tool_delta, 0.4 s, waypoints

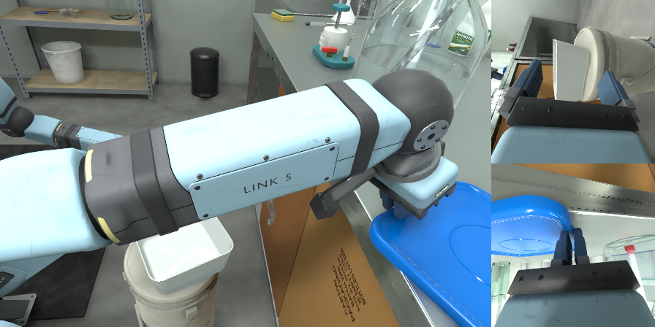R 230 271 295, 43 87 25, -50 0 87, 8. L -274 653 668, 16 21 -97, -3 98 21, 94. Camera 1199, 5 60 80, 100 -8 0

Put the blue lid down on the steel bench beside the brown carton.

R502501505500500500492 L500500500
